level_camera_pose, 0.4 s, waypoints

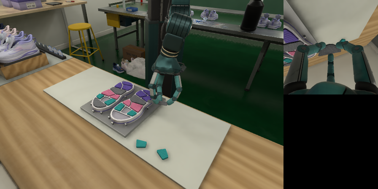R 65 374 481, -13 85 -51, 18 -49 -85, 35, tips 0 -25 152, 22 13 152, -23 13 153. Base. Camera 1300, -1 59 81, 100 1 0
R516594370487585449518451415035t500500500i500500500m500500500 B500500500

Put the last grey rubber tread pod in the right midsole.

R504594370482585451437452439020t500505498i494497498m508495497
